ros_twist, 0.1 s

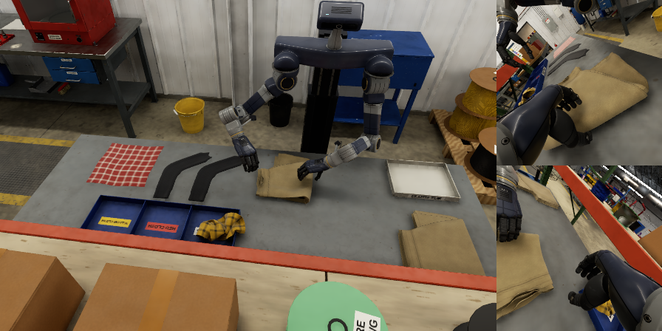R 479 -323 180, 13 11 -98, 75 64 17, 40, tips 15 19 124, 21 75 125, 4 74 125, -13 75 122, -28 77 109. L 380 -55 40, -1 -16 -99, 4 99 -16, 60, tips 15 -9 124, 21 -84 125, 4 -84 125, -13 -84 122, -28 -87 109. Base. Camera 1496 -173 1183, -71 -11 -70, -14 99 -2

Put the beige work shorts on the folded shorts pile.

right_twist: {linear: {x: -0.002, y: 0.000, z: 0.005}, angular: {x: 0.01, y: -0.01, z: -0.04}}
right_gripper: {position: 0.040}
right_thumb: {thumb_x: 0.000, thumb_y: 0.000, thumb_z: 0.000}
right_index: {index_x: 0.000, index_y: 0.000, index_z: 0.000}
right_middle: {middle_x: 0.000, middle_y: 0.000, middle_z: 0.000}
right_ring: {ring_x: 0.000, ring_y: 0.000, ring_z: 0.000}
right_little: {little_x: 0.000, little_y: 0.000, little_z: 0.000}
left_twist: {linear: {x: -0.005, y: 0.002, z: -0.020}, angular: {x: 0.00, y: 0.00, z: 0.00}}
left_gripper: {position: 0.060}
left_thumb: {thumb_x: 0.000, thumb_y: 0.000, thumb_z: 0.000}
left_index: {index_x: 0.000, index_y: 0.000, index_z: 0.000}
left_middle: {middle_x: 0.000, middle_y: 0.000, middle_z: 0.000}
left_ring: {ring_x: 0.000, ring_y: 0.000, ring_z: 0.000}
left_little: {little_x: 0.000, little_y: 0.000, little_z: 0.000}
cmd_vel: {linear: {x: 0.000, y: 0.000}, angular: {z: 0.00}}
